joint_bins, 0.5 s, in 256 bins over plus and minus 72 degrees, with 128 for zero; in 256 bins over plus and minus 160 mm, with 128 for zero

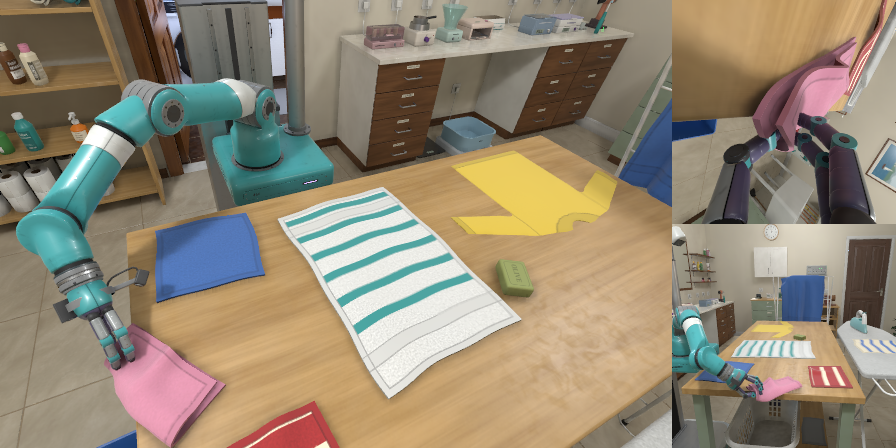R joints 51 65 56 45 61 -131, 560 -364 6, 74 18 -64, 55 37 75, 3, tips 0 -6 123, 10 17 124, -10 6 124. Torso joints 511. Camera 937 -197 542, -66 35 -67, 43 90 5

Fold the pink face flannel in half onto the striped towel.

121 118 121 97 131 153 0 128 128 128 128 128 128 128 128 128 128
